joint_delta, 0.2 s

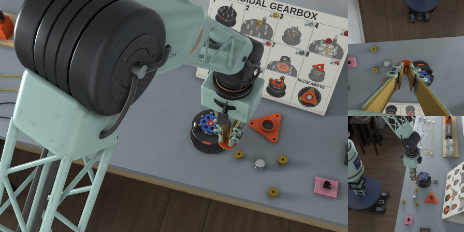R joints 20 36 107 0 37 -7, 722 -247 157, 0 0 -100, 20 98 0, 15. Torso joints 165. Camera 158 -328 1204, 48 19 -86, 29 -96 -6

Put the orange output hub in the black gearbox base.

R469504458500538576485
